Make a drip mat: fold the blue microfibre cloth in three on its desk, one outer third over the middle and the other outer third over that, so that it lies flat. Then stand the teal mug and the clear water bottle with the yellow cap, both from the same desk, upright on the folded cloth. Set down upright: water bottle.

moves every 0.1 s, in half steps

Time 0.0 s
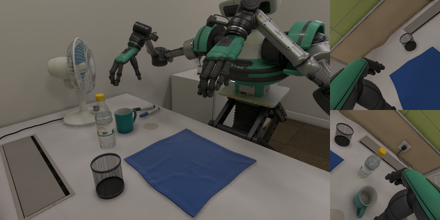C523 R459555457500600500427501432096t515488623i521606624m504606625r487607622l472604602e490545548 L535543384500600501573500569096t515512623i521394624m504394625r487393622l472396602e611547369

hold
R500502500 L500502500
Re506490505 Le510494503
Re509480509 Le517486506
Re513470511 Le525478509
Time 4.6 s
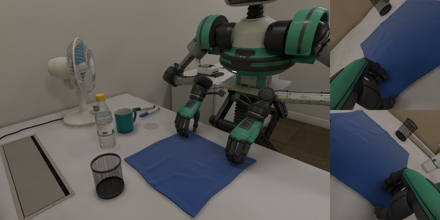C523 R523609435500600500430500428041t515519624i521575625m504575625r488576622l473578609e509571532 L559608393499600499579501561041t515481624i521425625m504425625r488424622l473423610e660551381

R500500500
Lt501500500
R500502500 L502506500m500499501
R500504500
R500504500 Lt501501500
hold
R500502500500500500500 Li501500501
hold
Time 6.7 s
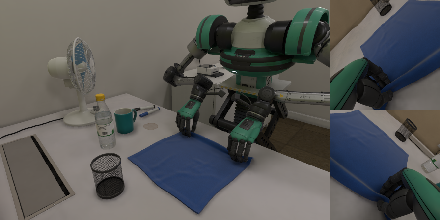C523 R523609435500600499430499428012t516532624i521560626m504560625r488556622l472559609e509571533 L559608393499600499579501561011t515468624i521442626m504441625r488443622l472439610e660551381

Rt499504500i500494500m500496501r500494500l500495500 Lt500495500i500507500m500505500r500505500l500506500
Rt499505500i500494500m500496501r500494500l500495500 Lt500494500i500507499m500505500r500506500l500506500
Rt500505500i500493499m500495500r500495499l500495500 Lt500493500i500503499m500505500r500506500l501506499
Rt500506500m500495500l501495500 Lt500492499m500505500r500505500l501506499
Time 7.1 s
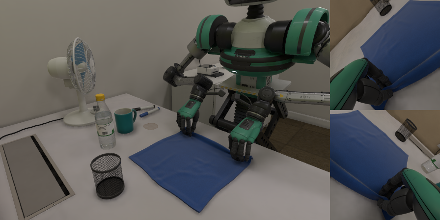C523 R523609435500600499430499428005t515535625i521554626m504555626r487549622l472552609e509571533 L559608393499600499579501561004t515465626i521447626m504446626r488450622l472447609e660551381

R502508502t500503499i500498499m500494500 Lt500497499m500505500
Rm500497500r500499500 Lt500494498i500503499m500501499l500502500
Rt501522493i499488496m500496498 L502508500t502477492i499512496m500505497
Rt504538483i498480492m500492495 Lt504462482i498520491m500509494
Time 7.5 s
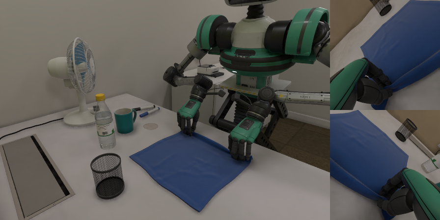C523 R523609435500600499430499428002t515535625i521553626m504552626r487547621l473549609e509572533 L559608393499600499579501561001t515463625i522447626m504448626r488453622l472451609e660551381

Rt506547473i497474487m501489493 L502506500t506453473i497526487m501513493
hold
Rt506546473
hold
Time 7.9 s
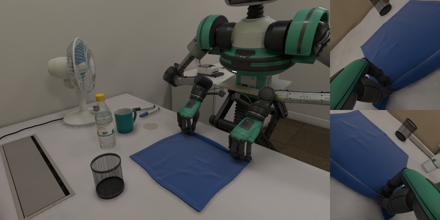C523 R523609435500600499430499429000t516537625i522552626m507552625r487547622l473549609e509571533 L560607393500600499579501561000t517461625i522446626m508448625r488453622l472451609e660551381

R498504500i497473487m498488494 L500504500
R494490497i497473486 L496492498
R489474491t506546473i497473486 L491478493502500498500
R482454484t506547473i497472486m502487494 L482460484
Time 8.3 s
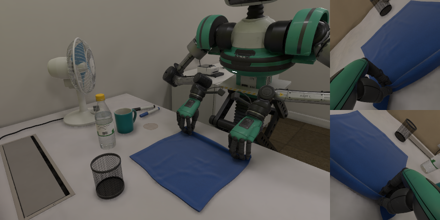C523 R522607435500600500430500429000t515537625i521553626m502551625r487547621l473549609e509571532 L559606393500600500579500561000t517461625i522446626m508448626r488453622l472451609e660551380

R476446479m503488494 L476452477
R469454474t506547472 L469458472
R463468468502500500500 L465472470
R460488463 L461488468
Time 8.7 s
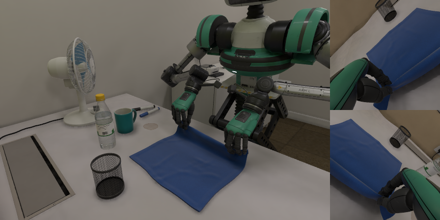C523 R516598429500600500430500429000t517537625i522552626m508551625r487547621l473549609e506570526 L553598387500600501579499561000t517461625i522446626m508448626r488453622l472451609e655551378

R458504463 L459502465
R459522465 L459518465
R461530468 L463528468
R469534472e497498490 L471530475
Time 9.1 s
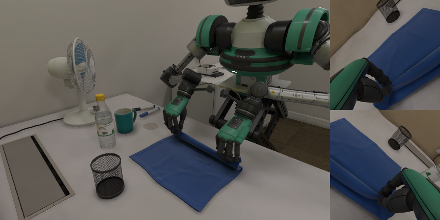C523 R508601422501600501430501429000t517537625i522552626m508551625r487547621l473549609e506570521 L545600380501600501579499561000t517461625i522446626m508448626r488453622l472451609e649554378

R478528480 L478524482
R489516491 L489514491
hold
hold
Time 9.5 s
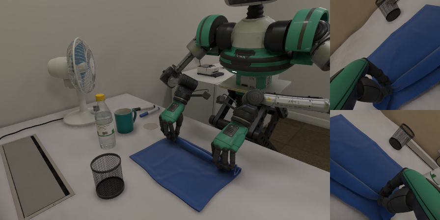C523 R505605419500600501430501429000t517537625i522552626m508551625r487547621l473549609e505569520 L542604378501600501579499561000t517461625i522446626m508448626r488453622l472451609e646556379

L500498500
R500500500
hold
Rt504543477i497477489m497489494r500503501l499502500 Lt504460477i497523489m497511494r500498500l499498501
